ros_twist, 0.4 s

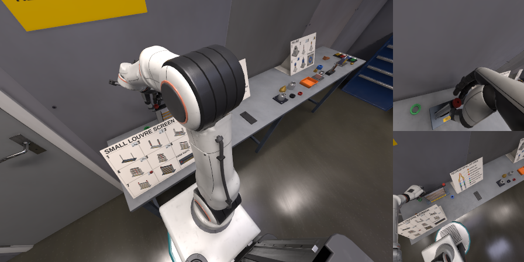R 641 -32 235, 3 3 -100, 68 -73 0, 36, tips 21 38 177, 34 96 179, 9 95 178, -14 57 94, -30 55 85. Base. Head -34 52. Camera 4 115 778, 51 -34 -79, -56 -83 0

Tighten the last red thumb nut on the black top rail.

twist: {linear: {x: -0.003, y: 0.001, z: 0.000}, angular: {x: -0.07, y: 0.05, z: 0.66}}
gripper: {position: 0.036}
thumb: {thumb_x: 0.000, thumb_y: 0.000, thumb_z: 0.000}
index: {index_x: 0.000, index_y: 0.000, index_z: 0.000}
middle: {middle_x: 0.000, middle_y: 0.000, middle_z: 0.000}
ring: {ring_x: 0.000, ring_y: 0.000, ring_z: 0.000}
little: {little_x: 0.000, little_y: 0.000, little_z: 0.000}
cmd_vel: {linear: {x: 0.000, y: 0.000}, angular: {z: 0.000}}
head: {pan: 0.00, tilt: 0.00}
